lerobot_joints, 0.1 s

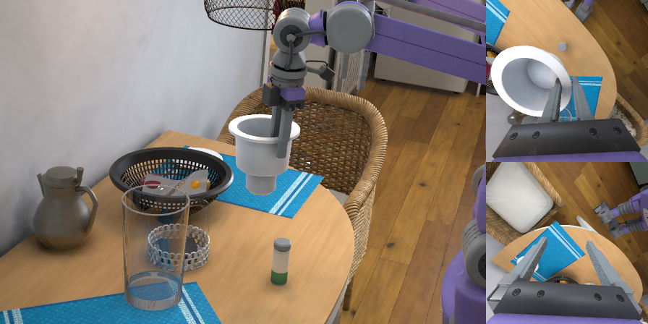R joints 29 -1 76 5 81 -72, 350 -369 1045, 0 0 -100, -68 73 0, 80. L joints 11 -8 70 5 78 36, 359 232 1075, 5 -5 -100, -73 68 -7, 19. Torso joints 218. Camera -39 1622 1680, 29 -87 -41, -94 -35 7
{"right_j1.pos": 28.7, "right_j2.pos": -1.0, "right_j3.pos": 75.6, "right_j4.pos": 4.9, "right_j5.pos": 81.1, "right_j6.pos": -72.2, "right_grip.pos": 100, "left_j1.pos": 11.0, "left_j2.pos": -7.8, "left_j3.pos": 69.6, "left_j4.pos": 5.2, "left_j5.pos": 77.8, "left_j6.pos": 35.6, "left_grip.pos": 24, "t1.pos": 218.4}

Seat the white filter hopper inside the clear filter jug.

{"right_j1.pos": 28.6, "right_j2.pos": -1.0, "right_j3.pos": 75.6, "right_j4.pos": 4.8, "right_j5.pos": 81.1, "right_j6.pos": -72.2, "right_grip.pos": 100, "left_j1.pos": 14.4, "left_j2.pos": -4.8, "left_j3.pos": 66.8, "left_j4.pos": 5.6, "left_j5.pos": 77.7, "left_j6.pos": 40.2, "left_grip.pos": 17, "t1.pos": 218.5}
